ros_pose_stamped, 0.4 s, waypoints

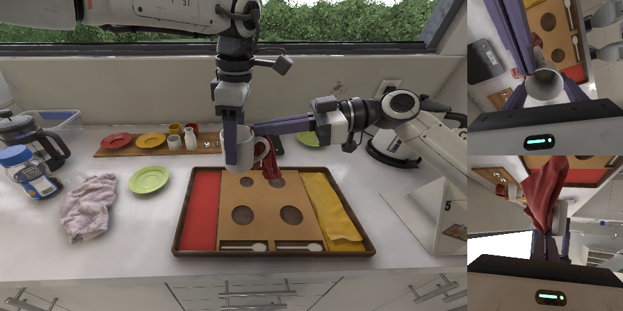R 524 -85 244, 22 94 -26, -97 24 4, 4. L 514 -27 198, 2 0 -100, -97 25 -2, 79. Base. Head -3 39. Camera 156 -5 465, 78 -4 -63, -5 -100 0
right_pose: {position: {x: 0.5240, y: -0.0846, z: 0.2438}, orientation: {x: -0.481, y: 0.632, z: 0.386, w: 0.469}}
right_gripper: {position: 0.0036}
left_pose: {position: {x: 0.5142, y: -0.0270, z: 0.1984}, orientation: {x: -0.613, y: 0.790, z: -0.008, w: 0.008}}
left_gripper: {position: 0.0786}
base: {forward: 0.0000, left: 0.0000, turn_left: 0.000}
head: {pan: -0.053, tilt: 0.680}

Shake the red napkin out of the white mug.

right_pose: {position: {x: 0.5478, y: -0.0965, z: 0.2476}, orientation: {x: -0.462, y: 0.644, z: 0.356, w: 0.495}}
right_gripper: {position: 0.0000}
left_pose: {position: {x: 0.4984, y: -0.0264, z: 0.1951}, orientation: {x: -0.587, y: 0.810, z: 0.001, w: 0.005}}
left_gripper: {position: 0.0695}
base: {forward: -0.0001, left: 0.0001, turn_left: 0.000}
